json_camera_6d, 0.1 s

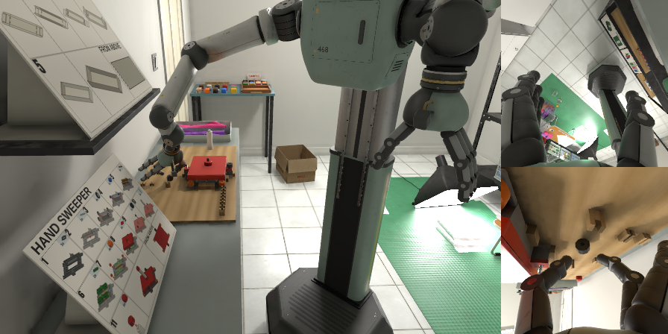R -321 17 1290, -25 54 81, -91 15 -39, 37, tips 0 -28 145, 23 102 129, 0 27 146, -23 103 129. L 295 12 569, 0 91 41, -72 -29 63, 126, tips 0 76 145, 23 -74 147, 0 -74 147, -23 -74 147. Base. Camera 1400, 0 -91 -41
{"right": {"position": [-0.321, 0.017, 1.290], "rotation": [0.332, 0.831, -0.447, -0.908, 0.155, -0.389], "gripper": 0.037, "thumb": [0.000, -0.028, 0.145], "index": [0.023, 0.102, 0.129], "middle": [0.000, 0.027, 0.146], "ring": [-0.023, 0.103, 0.129]}, "left": {"position": [0.295, 0.012, 0.569], "rotation": [-0.692, 0.295, -0.659, -0.722, -0.287, 0.629], "gripper": 0.126, "thumb": [0.000, 0.076, 0.145], "index": [0.023, -0.074, 0.147], "middle": [0.000, -0.074, 0.147], "ring": [-0.023, -0.074, 0.147]}, "base": [0.000, 0.000, 0.000]}

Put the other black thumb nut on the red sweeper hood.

{"right": {"position": [-0.320, 0.017, 1.292], "rotation": [0.335, 0.829, -0.447, -0.908, 0.158, -0.388], "gripper": 0.038, "thumb": [0.000, -0.028, 0.145], "index": [0.023, 0.102, 0.129], "middle": [0.000, 0.027, 0.146], "ring": [-0.023, 0.103, 0.129]}, "left": {"position": [0.295, 0.011, 0.570], "rotation": [-0.692, 0.295, -0.659, -0.722, -0.287, 0.629], "gripper": 0.126, "thumb": [0.000, 0.076, 0.145], "index": [0.023, -0.074, 0.147], "middle": [0.000, -0.074, 0.147], "ring": [-0.023, -0.074, 0.147]}, "base": [0.000, 0.000, 0.000]}
